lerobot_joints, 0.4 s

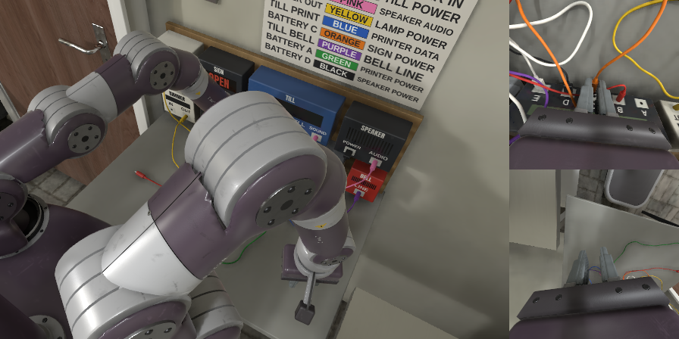R joints 30 -19 57 119 21 19 -75, 271 -282 207, 13 6 -99, -43 90 0, 24. L joints -16 78 -14 83 155 -14 -141, 609 58 64, 35 1 -94, -1 100 0, 11. Torso joints 789. Base. Camera -50 -307 896, 57 26 -78, 48 -88 6
{"right_j1.pos": 30.3, "right_j2.pos": -18.9, "right_j3.pos": 57.2, "right_j4.pos": 119.3, "right_j5.pos": 21.1, "right_j6.pos": 18.9, "right_j7.pos": -75.3, "right_grip.pos": 25, "left_j1.pos": -15.7, "left_j2.pos": 78.0, "left_j3.pos": -13.8, "left_j4.pos": 83.4, "left_j5.pos": 155.2, "left_j6.pos": -13.9, "left_j7.pos": -140.7, "left_grip.pos": 12, "t1.pos": 789.2, "forward.pos": 0.0, "left.pos": 0.0, "turn_left.pos": 0.0}

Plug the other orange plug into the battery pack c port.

{"right_j1.pos": 30.3, "right_j2.pos": -18.9, "right_j3.pos": 57.2, "right_j4.pos": 119.3, "right_j5.pos": 21.1, "right_j6.pos": 18.9, "right_j7.pos": -75.3, "right_grip.pos": 26, "left_j1.pos": -15.2, "left_j2.pos": 78.5, "left_j3.pos": -13.9, "left_j4.pos": 82.6, "left_j5.pos": 156.6, "left_j6.pos": -14.1, "left_j7.pos": -142.4, "left_grip.pos": 0, "t1.pos": 789.2, "forward.pos": -0.1, "left.pos": 0.0, "turn_left.pos": 0.0}
